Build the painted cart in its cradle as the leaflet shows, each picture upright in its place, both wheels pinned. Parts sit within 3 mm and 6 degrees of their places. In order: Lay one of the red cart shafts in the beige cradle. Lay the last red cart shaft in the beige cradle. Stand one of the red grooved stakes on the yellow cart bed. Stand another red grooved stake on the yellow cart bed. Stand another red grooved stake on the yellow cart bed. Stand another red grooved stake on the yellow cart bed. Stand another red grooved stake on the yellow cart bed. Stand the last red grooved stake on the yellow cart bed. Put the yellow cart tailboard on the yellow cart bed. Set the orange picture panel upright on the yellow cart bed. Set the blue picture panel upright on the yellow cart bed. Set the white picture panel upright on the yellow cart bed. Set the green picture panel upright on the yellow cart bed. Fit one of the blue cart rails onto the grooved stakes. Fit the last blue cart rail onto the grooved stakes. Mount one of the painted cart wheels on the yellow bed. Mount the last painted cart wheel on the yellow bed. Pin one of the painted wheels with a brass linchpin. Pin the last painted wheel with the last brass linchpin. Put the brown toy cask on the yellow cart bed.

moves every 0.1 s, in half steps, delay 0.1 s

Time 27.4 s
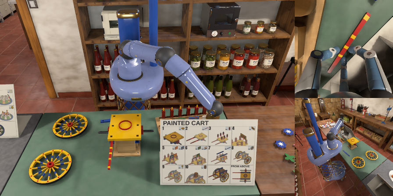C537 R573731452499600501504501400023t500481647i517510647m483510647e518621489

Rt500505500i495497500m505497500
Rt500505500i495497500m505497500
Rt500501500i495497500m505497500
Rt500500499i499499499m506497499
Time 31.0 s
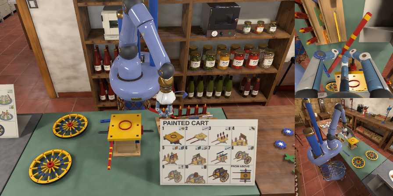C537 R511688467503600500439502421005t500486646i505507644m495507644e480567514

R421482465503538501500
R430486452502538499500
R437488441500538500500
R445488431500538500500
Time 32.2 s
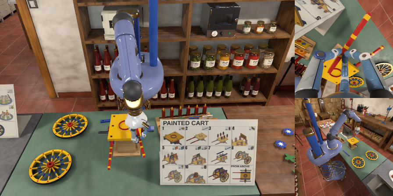C537 R484684416505600500402505483005t500486646i505507643m495507644e472587490

R489538426497524499500
R489562453497520499500
R495566484497512499500
R499556506
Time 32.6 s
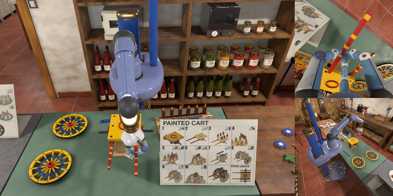C537 R482694406505600499400505498005t500486646i505507643m495507644e473599481

R500532512
hold
hold
hold
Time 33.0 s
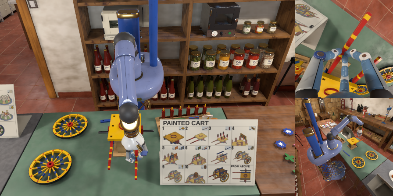C537 R482698407505600498400505498005t500486646i505507643m495507644e473600481

R502504503502500499500
R503506505
R501508506501500497500
R501506506
R499504506
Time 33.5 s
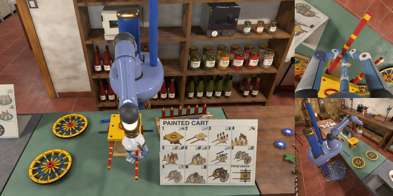C537 R482700408507600499400507498005t500486646i505507643m495507644e472600481

R499502506
R499502506
R500502507
hold
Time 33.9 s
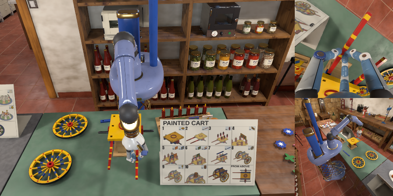C537 R482701409507600499400507498005t500486646i505507643m495507644e472599481

R499500506
R500500507
R500500507
R500500507
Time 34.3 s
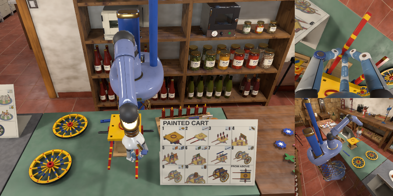C537 R482701411507600499400507498005t500486646i505507643m495507644e472598482

hold
R499498503
hold
hold
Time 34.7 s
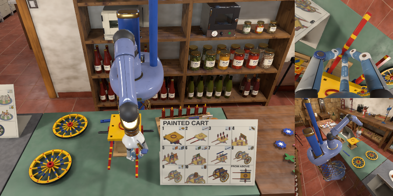C537 R482701411507600499400507498005t500486646i505507643m495507644e472597482

hold
R499500510
R498500520502502499500
R498498527
R499500532
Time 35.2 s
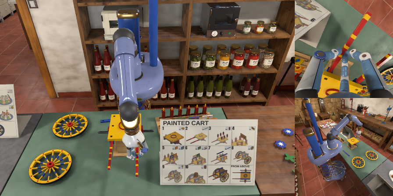C537 R482701414507600499400507499005t500486646i505507643m495507644e472595484

R497498533
R496498531
R497498525
R497498518
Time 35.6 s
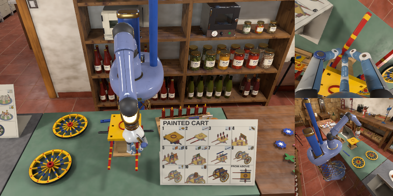C537 R482701421507600499400507499005t500486646i505507643m495507644e472590487

R499498510
hold
hold
hold
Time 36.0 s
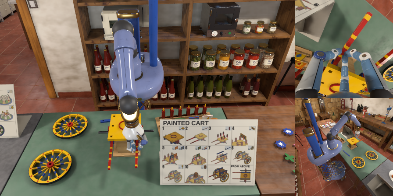C537 R482700423507600499400507499005t500486646i505507643m495507644e472589488

Rt500514493i486490490m514490490
Rt500500499i499500500m501500500
Rt500499500i501500500m499500500
Rt500499500i501501500m499501500
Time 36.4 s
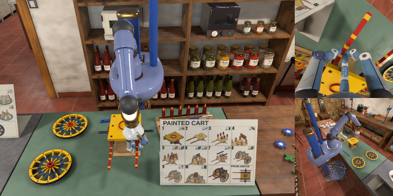C537 R482700423507600500400507499009t500483646i506508644m493508645e472589488

Rt500499499i501501499m499501499
Rt500498499i502501499m498501499
Rt500491500i510504501m490504501
Rt500491500i512504502m488504501
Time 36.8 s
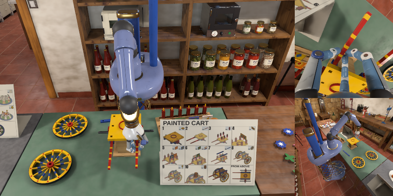C537 R482700423507600500400507499015t500480646i509509644m491509644e472589488

Rt500494501i511503503m489503502
Rt500499500i507502501m493502501
R501484502i504501501
R501458506t500501500
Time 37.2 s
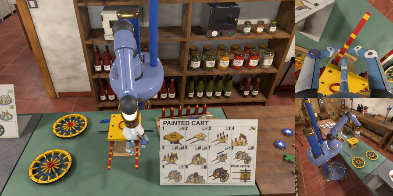C537 R482699423507600500400507499033t500474646i520512646m480513646e472588488

R512442526
R526444552501498502500m499500500
R538456575
R545472590501498502500
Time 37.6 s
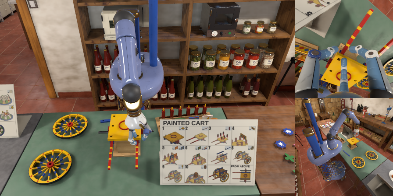C537 R488688435506600499400506498034t500475646i521513646m479513646e474578498

R549484597501498502500e512452561
R551490596
R552490595503498501500
R553488592503498501500
